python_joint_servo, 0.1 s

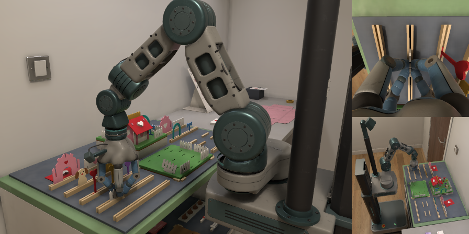R joints -86 76 21 118 0 41 56, 406 228 41, 0 0 -100, 70 -71 0, 4, tips 0 -12 157, 12 0 156, 0 11 156, -12 0 157. Torso joints 594. Base. Camera -152 761 470, 54 -80 -27, -83 -56 0
arm.servo_j([-1.504, 1.320, 0.369, 2.067, 0.001, 0.710, 0.972])
arm.gripper.move(0.004)
arm.move_thumb(0.000, -0.012, 0.157)
arm.move_index(0.012, 0.000, 0.156)
arm.move_middle(0.000, 0.011, 0.156)
arm.move_ring(-0.012, 0.000, 0.157)
torso.move(0.594)
base.move(0.000, 0.000, 0.000)

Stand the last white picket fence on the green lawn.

arm.servo_j([-1.502, 1.318, 0.340, 2.063, 0.001, 0.741, 0.973])
arm.gripper.move(0.000)
arm.move_thumb(0.000, -0.004, 0.152)
arm.move_index(0.002, 0.000, 0.150)
arm.move_middle(0.000, -0.001, 0.149)
arm.move_ring(0.002, 0.000, 0.149)
